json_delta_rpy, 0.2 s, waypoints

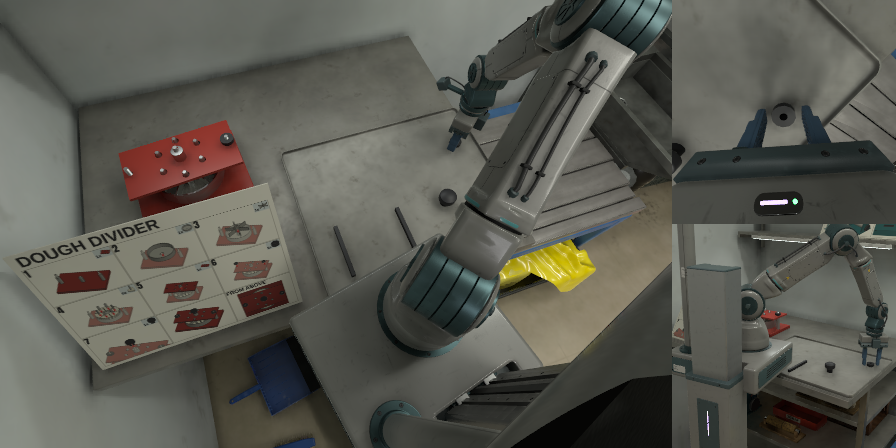R 389 -390 23, 0 0 -100, 47 -88 0, 46. Base. Camera 18 224 809, 36 -24 -90, -51 -86 2

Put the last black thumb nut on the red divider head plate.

{"arm": {"position": {"x": -1.0, "y": -0.1, "z": -1.9}}}
